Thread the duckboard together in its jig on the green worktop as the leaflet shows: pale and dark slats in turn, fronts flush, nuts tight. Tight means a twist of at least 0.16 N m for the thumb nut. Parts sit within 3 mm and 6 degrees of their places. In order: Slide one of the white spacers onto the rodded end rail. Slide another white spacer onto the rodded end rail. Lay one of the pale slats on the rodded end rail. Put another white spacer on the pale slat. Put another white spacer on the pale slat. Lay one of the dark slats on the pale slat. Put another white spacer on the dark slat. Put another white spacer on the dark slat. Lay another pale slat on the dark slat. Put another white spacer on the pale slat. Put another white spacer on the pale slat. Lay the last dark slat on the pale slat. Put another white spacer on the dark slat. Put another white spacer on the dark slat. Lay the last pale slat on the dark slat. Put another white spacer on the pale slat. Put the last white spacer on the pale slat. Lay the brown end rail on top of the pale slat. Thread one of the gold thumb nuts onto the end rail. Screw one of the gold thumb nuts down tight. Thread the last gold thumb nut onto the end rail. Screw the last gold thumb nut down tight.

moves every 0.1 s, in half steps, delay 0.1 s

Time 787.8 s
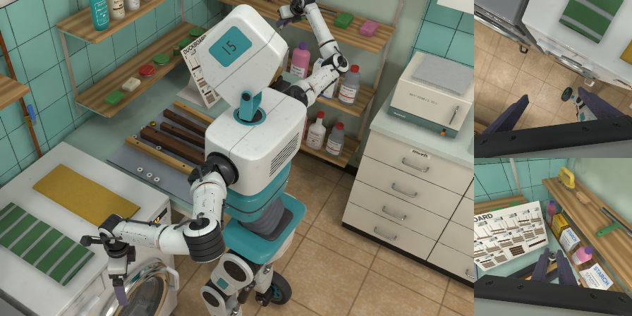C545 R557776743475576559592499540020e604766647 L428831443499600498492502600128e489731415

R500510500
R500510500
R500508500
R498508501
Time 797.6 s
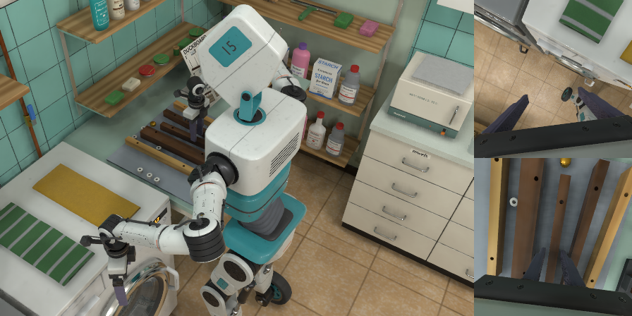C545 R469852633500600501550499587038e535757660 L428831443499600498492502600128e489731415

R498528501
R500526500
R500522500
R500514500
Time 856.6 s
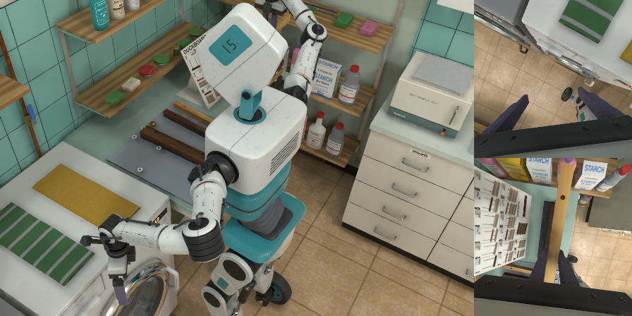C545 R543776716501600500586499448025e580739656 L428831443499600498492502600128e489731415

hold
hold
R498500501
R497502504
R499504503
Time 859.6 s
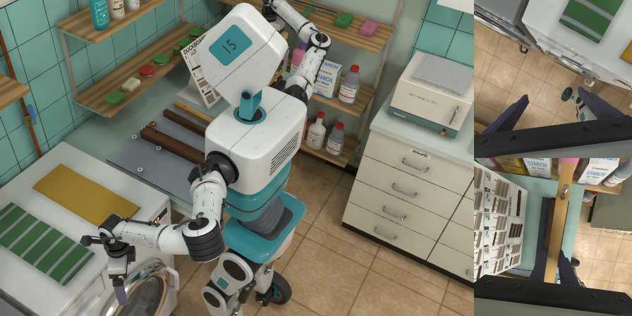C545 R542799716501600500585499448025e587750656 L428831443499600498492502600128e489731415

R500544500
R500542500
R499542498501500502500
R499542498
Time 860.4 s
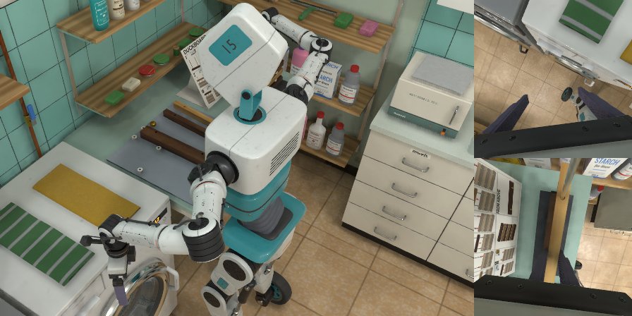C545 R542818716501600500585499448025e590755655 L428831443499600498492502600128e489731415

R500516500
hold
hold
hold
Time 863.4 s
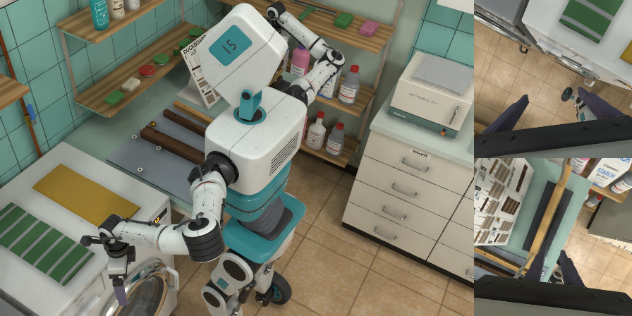C545 R545800694502600503597499475036e601764649 L428831443499600498492502600128e489731415

R469502428500466500500
R467504429502464499500
R457508435503464501500
R446510443504466503500
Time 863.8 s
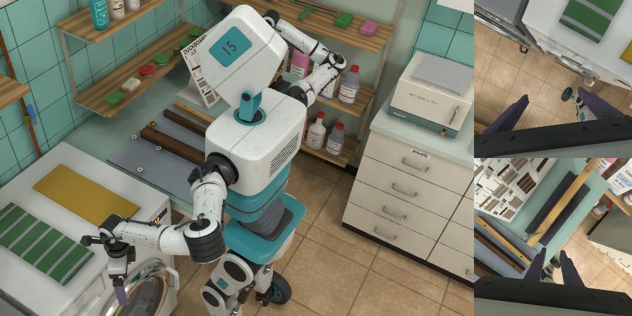C545 R538801678502600506600498501036e602766648 L428831443499600498492502600128e490732415

R433514450505466502500
R425518455505466502500
R422520459506466503500
R424518458507466505500e463460516
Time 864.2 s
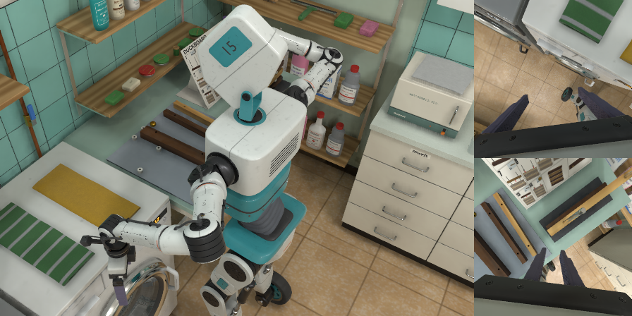C545 R524804667499599511596498527036e598761651 L428831443499600498492502600128e490732415

R424518458507466505500
R424518458508466507500
R422524463507468508500
R419526469507470508500e444462515
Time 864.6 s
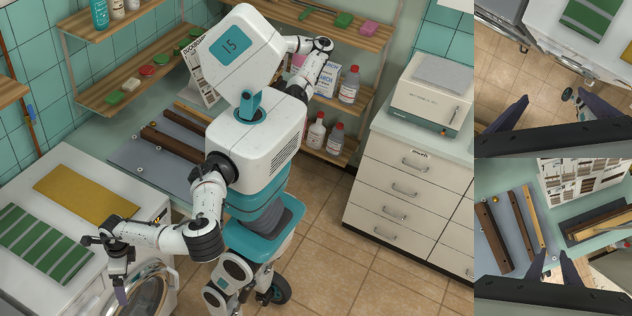C545 R509807658494599516588498547036e588752656 L428831443499600498492502600128e489731415

R416530476507474508500
R412530482508478510496
R412534482508480510500
R412536478508480510500
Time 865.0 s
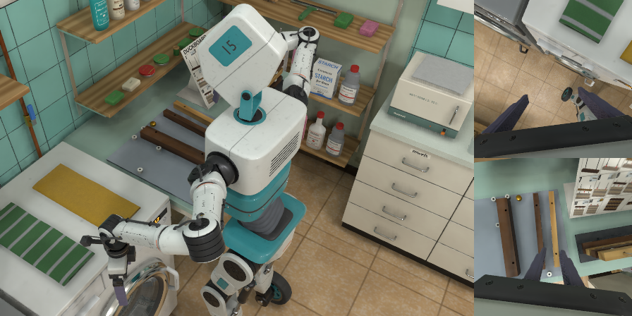C545 R489814651485597519575499566036e574744659 L428831443499600498492502600128e489731415

R413534471506480510500
R413532466506480510500e419490499
R414530465506482510500
R416530464506482510500
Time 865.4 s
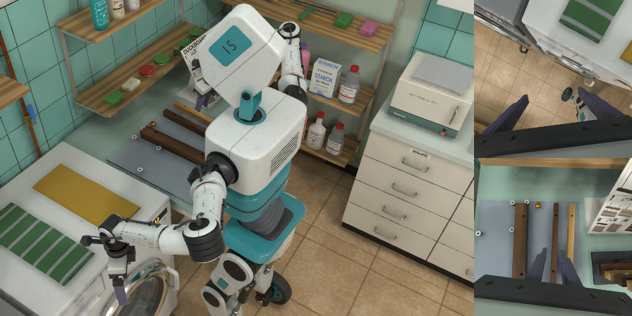C545 R473821646477595521565499576032e555741660 L428831443499600498492502600128e489731415

R419528460506482510500
R420528455506482510500
R421528448506482510500e423508481
R423528444503482510500
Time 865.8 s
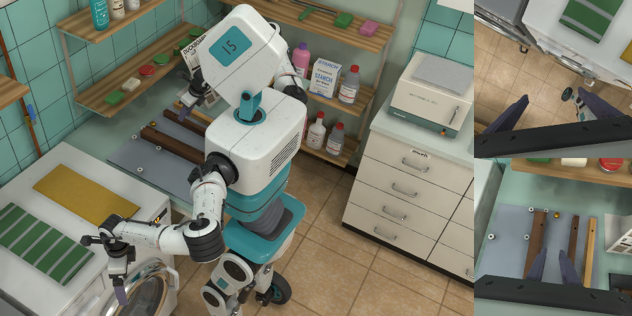C545 R455827637468592522554499584032e538743658 L428831443499600498492502600128e489731415

R428526444503482510500
R431524442504482511500
R436524437504484511500e435518470
R439526431503484510500
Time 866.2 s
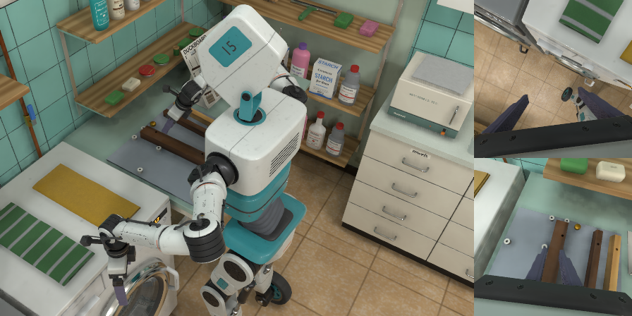C545 R437834623458589519541499591032e522747653 L428831443499600498492502600128e490732415

R442526429503482510500
R443524426501482511500e446526464
R447520424501484511500
R450520422503484510500
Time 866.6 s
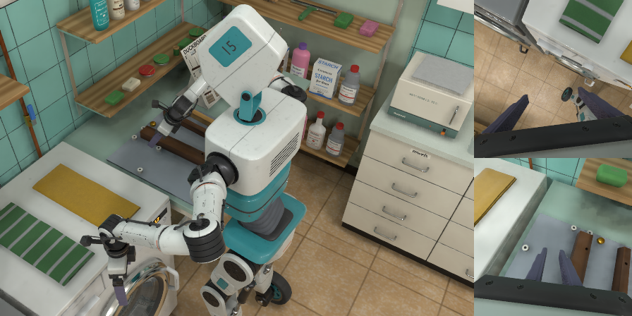C545 R424840607450585515529500596032e508752645 L428831443499600498492502600128e490731415

R455524427502486508500
R462528436499488507500e464528463
R476534456499490507500
R487540477
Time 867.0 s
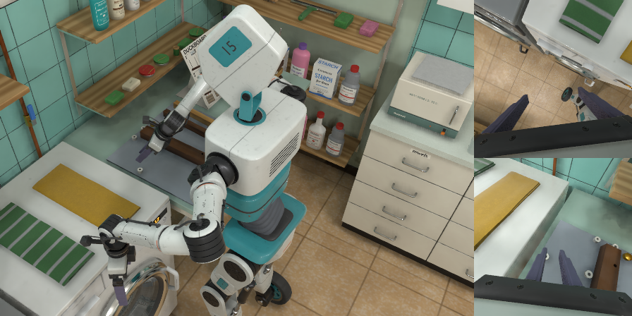C545 R415845591444582511519500598032e498758636 L428831443499600498492502600128e490732415

R495536491
R499526498
R500512500
hold
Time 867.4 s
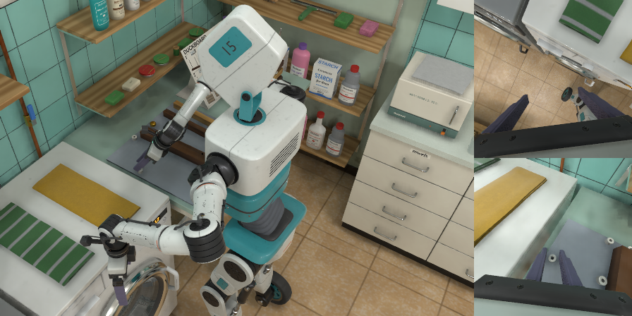C545 R413852588442581510516500599032e496764633 L428831443499600498492502600128e490732415

hold
R499504503
R499510503500498500500
R498516501
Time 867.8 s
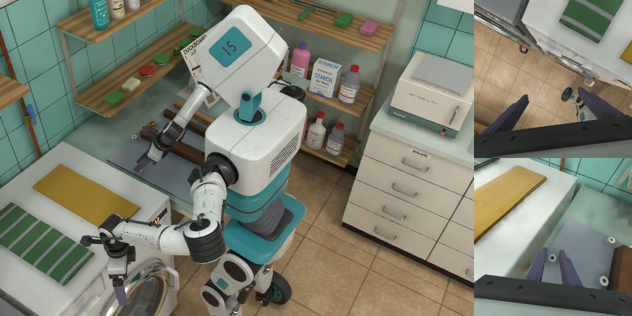C545 R413853588442581510516500599032e496765633 L428831443499600498492502600128e490732415

R500516500
R502516499
R500516500e497504495
R498512501
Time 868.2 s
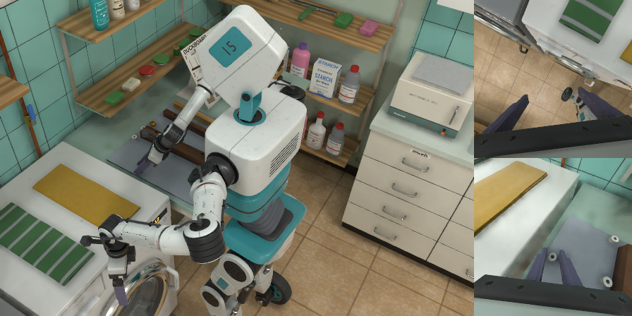C545 R413857588442581509516500599032e496767633 L428831443499600498492502600128e490732415

R498508501
hold
hold
R500500500500500500469
hold
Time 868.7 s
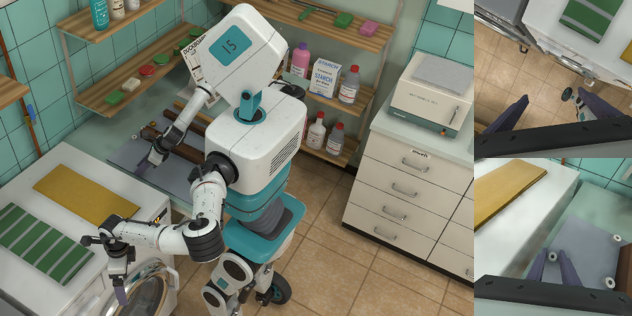C545 R413859588442581509516500599032e495768632 L428831443499600498492502600128e489731415

hold
hold
hold
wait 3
R500480500
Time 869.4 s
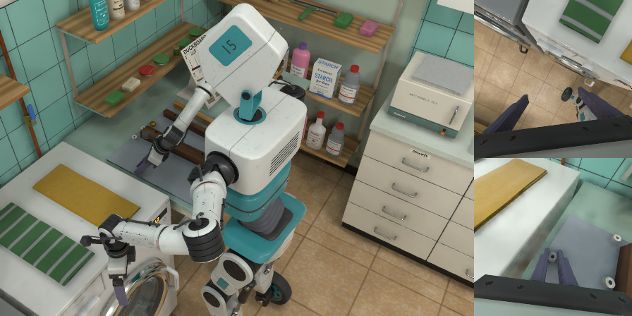C545 R413859588442581509516500599021e495768632 L428831443499600498492502600128e489731415

R501460502
R503442510502502499500
R508434523e515450519
R515438544500504500500
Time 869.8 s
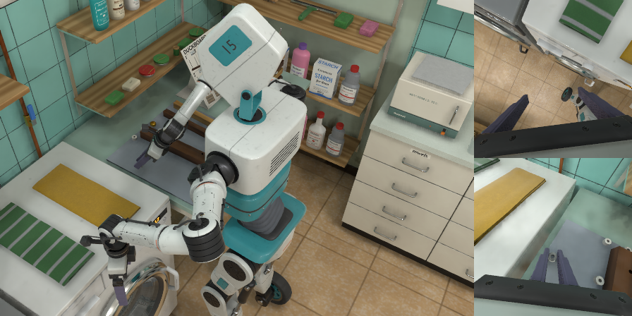C545 R413849589442581510516499599021e496763634 L428831443499600498492502600128e489731415

R522450565500506500500
R527458574500508500500e549464544
R532460574500508500500
R538462573500508500500
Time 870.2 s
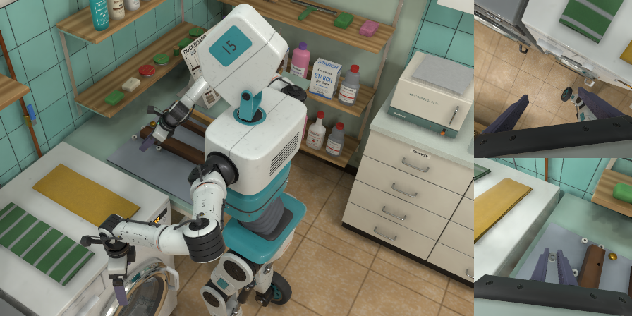C545 R419838604442581513521499598021e505753643 L428831443499600498492502600128e489731415

R540460572499510498500e560466538
R541460571501510497500
R542460568502508499500
R546460566500508500500e568474528
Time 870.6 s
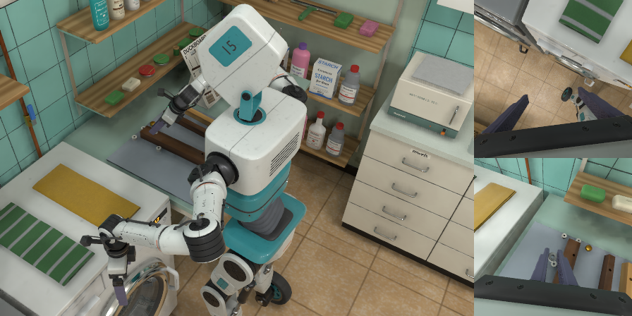C545 R428829619444581517527499596021e519747651 L428831443499600498492502600128e489731415

R547460563500508500500
R550458561502508499500
R555458561502510499500e576480517
R555456559499510498500
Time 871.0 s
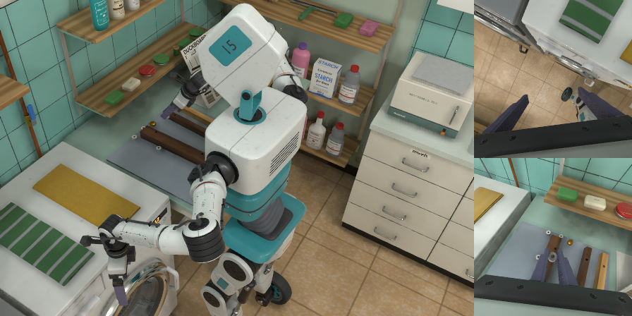C545 R439820633444581520533499594021e535742657 L427831443499600498492502600128e489731415

R555456554499508498500
R559456549500508500500
R562454546500510500500e581496501
R565454544501510497500
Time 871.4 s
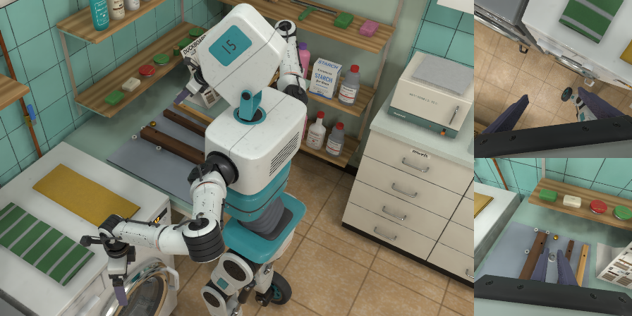C545 R451810645446581523539500592021e554740660 L427831443499600498492502600128e489731415

R568454545501510497500
R570452544500510500500
R571452541500510500500
R570452536501510497500
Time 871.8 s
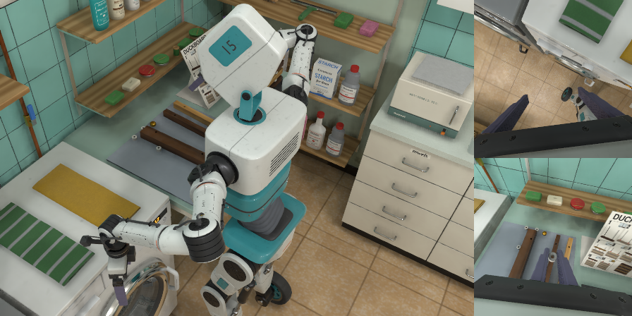C545 R465800653447581527545500589021e573743659 L428831443499600498492502600128e489731415

R569452530501510497500
R572452526500512500500
R574450526500512500500
R573448521501510497500
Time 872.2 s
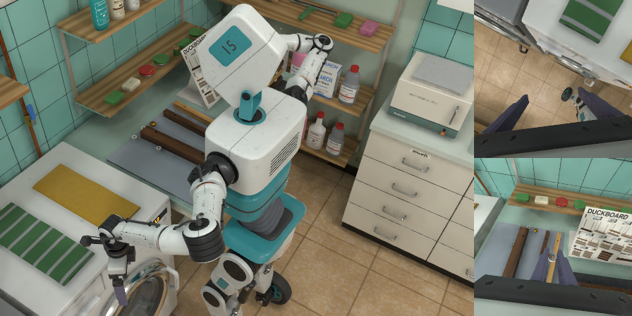C545 R482788660449580531552500585021e588750655 L427831443499600498492502600128e489731415

R573448517501510497500
R572446510499512498500
R573446508499512498500
R568450511501512497500
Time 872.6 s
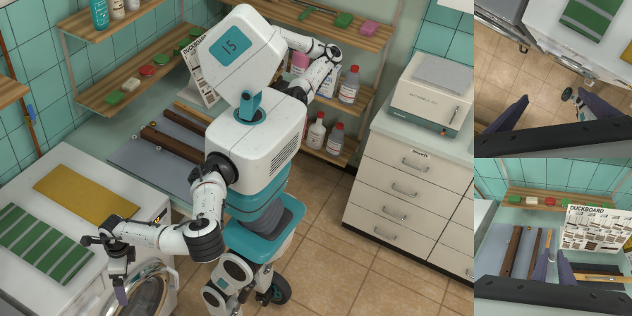C545 R496778663452581534558500582021e597758651 L428831443499600498492502600128e489731415

R563458518501514497500
R555474541499516498500
R548488562500518500500
R544498576502518499500
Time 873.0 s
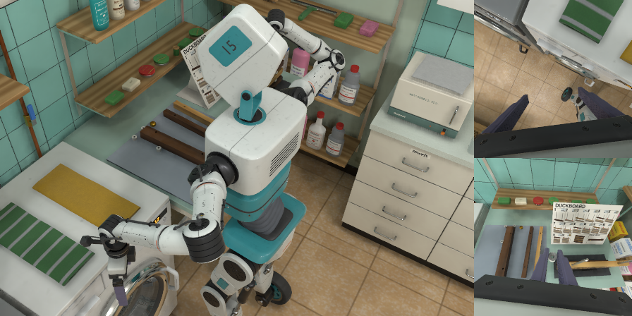C545 R512769670456581539567500575021e601763649 L428831443499600498492502600128e489731415

R545502578502518499500
R547506572500518500500
R545512564502516499500e507526492
R532518546502510499500
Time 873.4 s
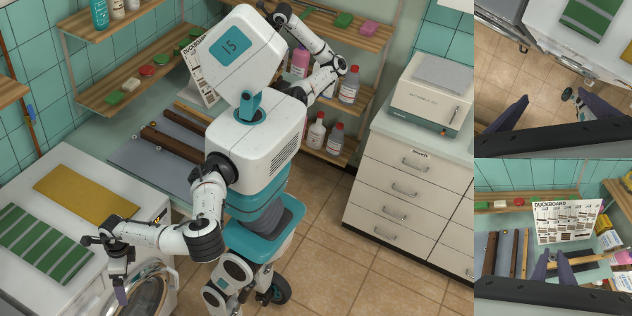C545 R520770684461581544575500567021e603767647 L428831443499600498492502600128e489731415

R518522529502506499500
R510522513
R504516503
hold
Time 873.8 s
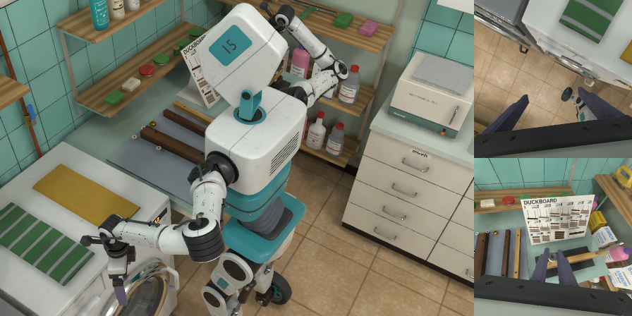C545 R526775691464581546578499562021e605772645 L427831443499600498492502600128e489731415

hold
hold
R499500503
R498502505499500503500
R498506505
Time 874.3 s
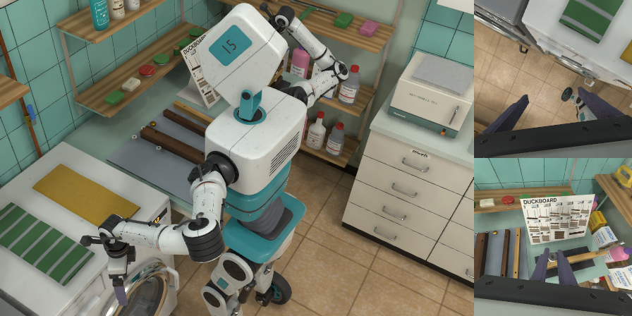C545 R525775691464581546578499563021e605772645 L428831443499600498492502600128e489731415

R501508502
R500510500
R500508500
R498506501
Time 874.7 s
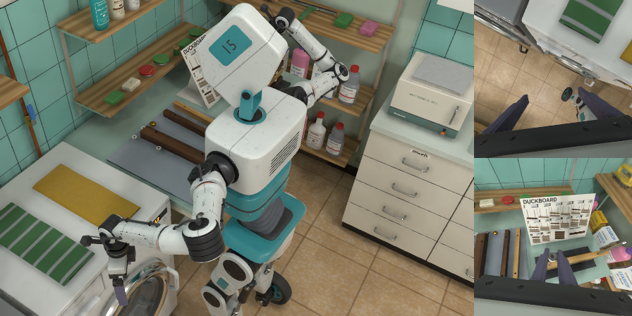C545 R525777692463581546578500562021e606773644 L428831443499600498492502600128e489731415

R498508501
R500510500
R500512500
R500512500
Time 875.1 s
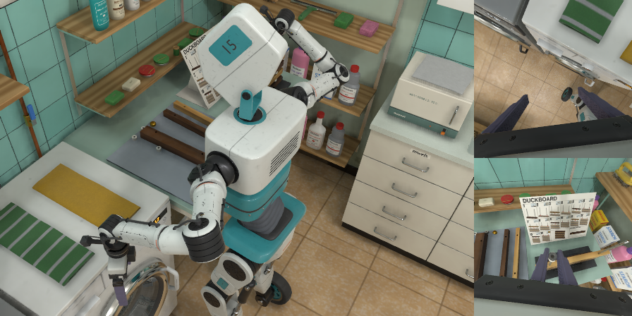C545 R525779692463581546578500562021e606774644 L428831443499600498492502600128e489731415

R501512502
R501512502
R500512500
R498510501
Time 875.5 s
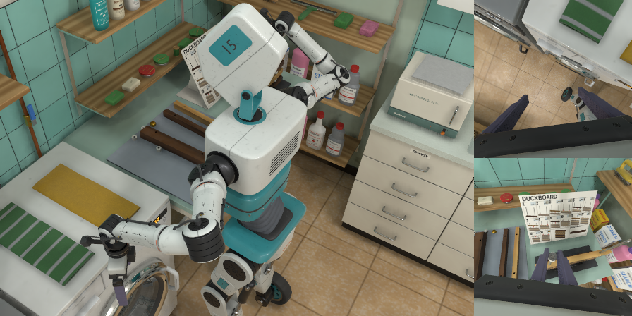C545 R525781692463581546578500562021e607776642 L428831443499600498492502600128e489731415

hold
hold
R501502502
R500508500
R500518500499500498500
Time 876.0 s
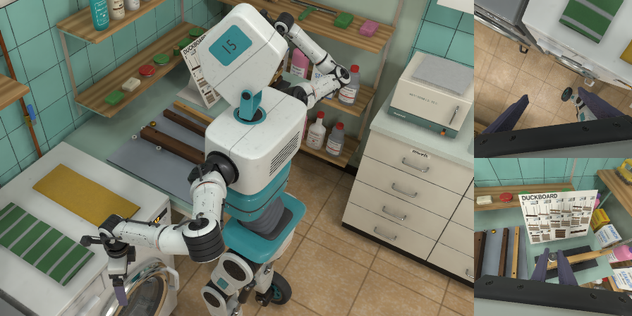C545 R525782692463581546578500563021e607776642 L428831443499600498492502600128e489731415

R500532500
R500542500
R500546500
R500548500
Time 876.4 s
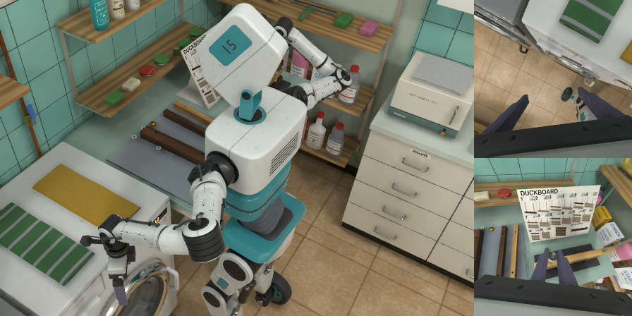C545 R525789692464581546578500562021e609778640 L428831443499600498492502600128e489731415

R500548500
R500548500
R502548499
R501548497
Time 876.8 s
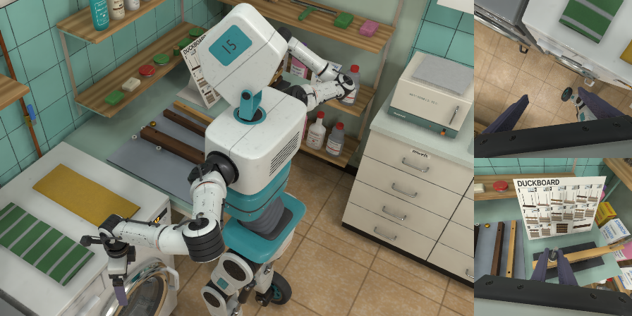C545 R525799692464581546578500562021e612782635 L428831443499600498492502600128e489731415

R499548498
R500548500
R500540500
R500530500
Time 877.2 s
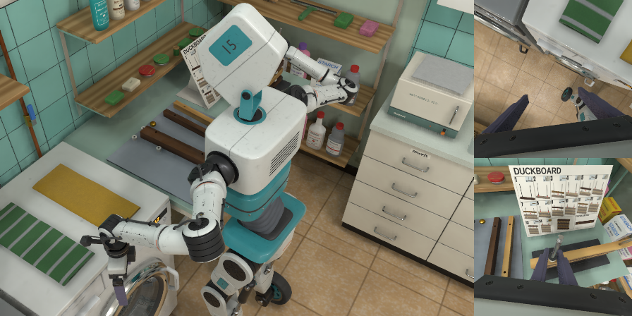C545 R525810692464581546578500562021e615784631 L428831443499600498492502600128e489731415

R500518500
hold
hold
Re498508501
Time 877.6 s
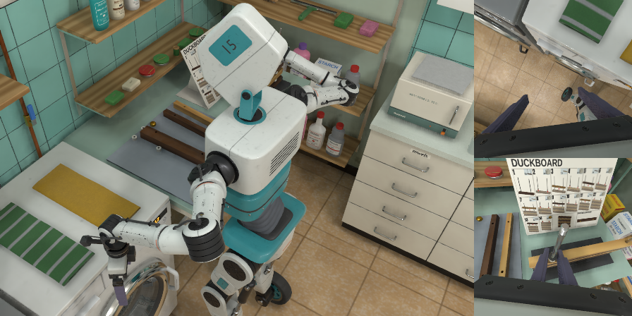C545 R525815692464581546578500563021e616784630 L428831443499600498492502600128e489731415

R500500500
R500502500500500500514
hold
hold
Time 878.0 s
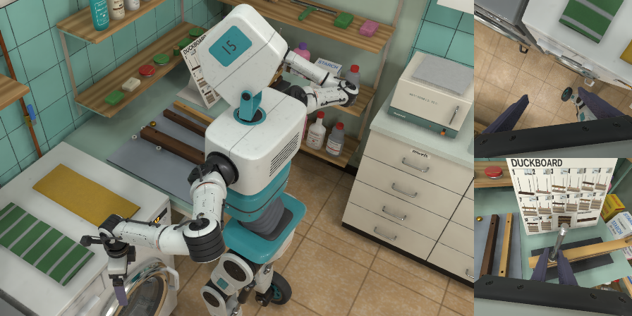C545 R525815692464581546578500563021e615785630 L428831443499600498492502600128e489731415

hold
R502498499
R509494491
R517488481
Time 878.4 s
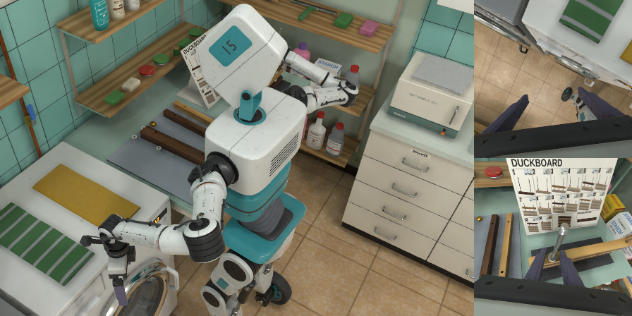C545 R526815692464581546578500563035e616785630 L428831443499600498492502600128e489731415

R526480469
R534476463e512522468
R529482466
R519488476
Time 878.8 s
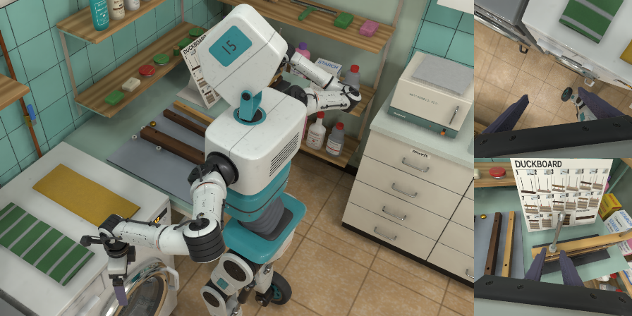C545 R530811687464581546578500563035e618789624 L428831443499600498492502600128e489731415

R509496488
hold
hold
hold
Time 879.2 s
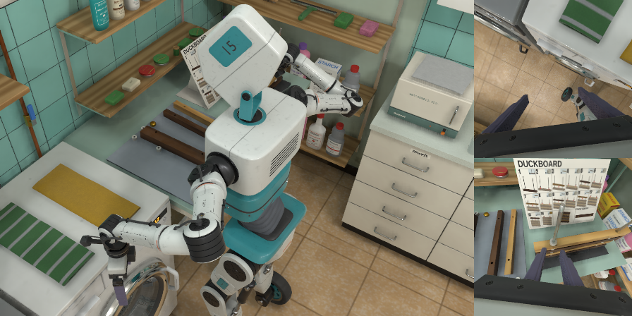C545 R534809682464581546578500563035e619790621 L428831443499600498492502600128e489731415

R490500490497494499500
R480502477496486497500
R472504463496476497500e495500507
R467506452495470496500
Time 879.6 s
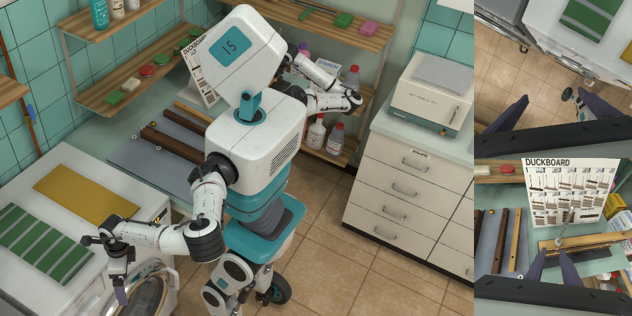C545 R531810679461582542573500568035e619789622 L428831443499600498492502600128e489731415

R466504448494468494500
R465504449496468493500e492488518
R461506451497468495500
R455508452495472496500
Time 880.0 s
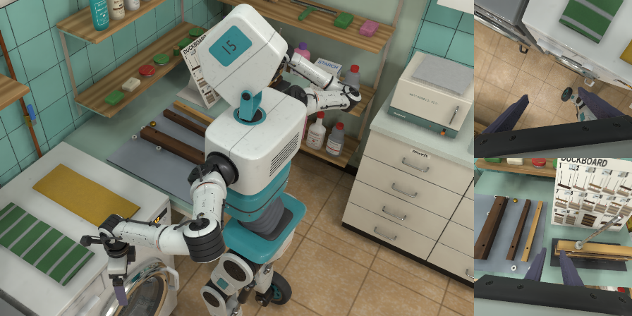C545 R523811667457585529555499584035e618788626 L428831443499600498492502600128e489731415

R446512457496478497500e482474537
R435516461500482500500
R427518463501486502500
R424522462500488500500
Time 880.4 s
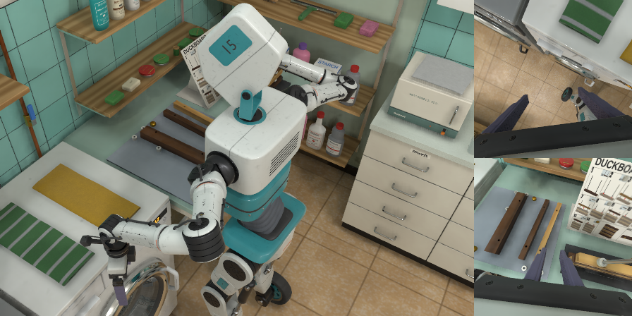C545 R510814658454586521540499591035e614781634 L427831443499600498492502600128e489731415

R421522464500490500500
R418522468499490503500
R417522466499490503500
R416520464499490503500e414436555
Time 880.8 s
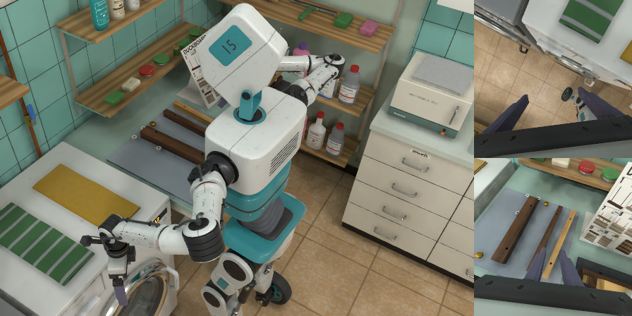C545 R493819650453587517533499594035e602766648 L428831443499600498492502600128e489731415

R416520464499490503500 Le501500502
R416520469500488504496e400458535
R415520474500488504500
R415522479499486503500
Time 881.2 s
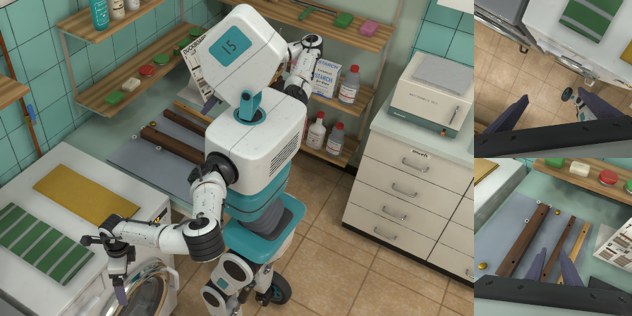C545 R477823644451586514526499597035e581753658 L427831443499600498492502600128e489731415

R414520486500486504506
R413520491500484504500
R410520495500484504500
R411522497500484504500e417498498
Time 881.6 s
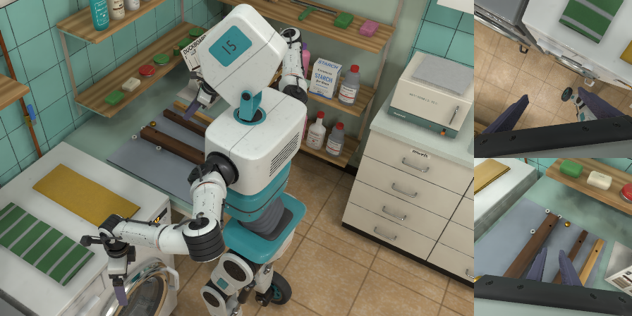C545 R456829640448585507513500599031e561749662 L428831443499600498492502600128e489731415

R409522498500484504500
R409522498500484504500
R414524497500484504500
R414524497501484506500
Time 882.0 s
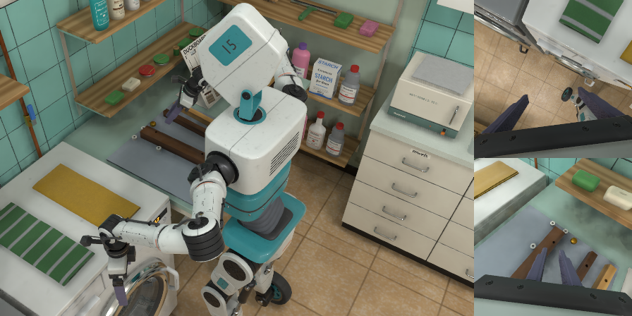C545 R437834638447585500501500600031e542750661 L428831443499600498492502600128e489730415

R411522497501484506500
R409520498500484504500
R409520498500484504500
R411522497500484504500
